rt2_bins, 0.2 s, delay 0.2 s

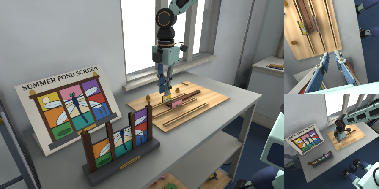R 493 32 174, -1 1 -100, -99 17 1, 22. Base. Camera 83 585 504, 62 -63 -46, -72 -69 -3

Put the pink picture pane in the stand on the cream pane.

0 134 98 109 128 128 128 214 128 128 128
